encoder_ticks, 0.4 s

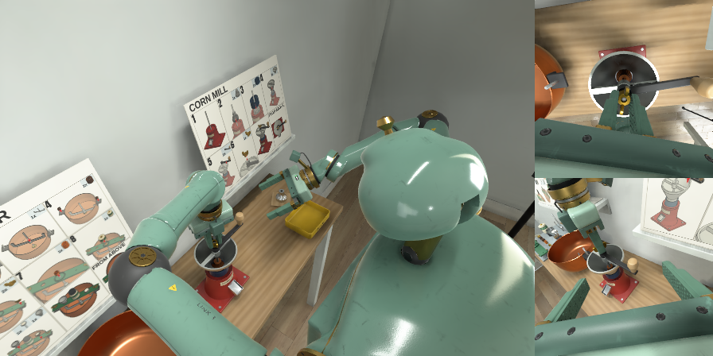R joints 102 70 -115 130 52 -17 -140, 454 -152 297, 54 70 -47, 79 -61 0, 110. L joints 103 9 -108 78 128 -90 79, 502 20 233, 1 0 -100, -24 -97 0, 17. Torso joints 393. Base. Camera 32 344 954, 49 -57 -66, -76 -65 0
3206,2840,739,3525,2641,1854,452,110,3215,2152,820,2932,3502,1024,2944,17,393,0,0,2048

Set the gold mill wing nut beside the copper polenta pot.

3206,2839,739,3524,2642,1854,452,110,3280,2128,724,2933,3560,1112,3444,0,393,0,0,2048
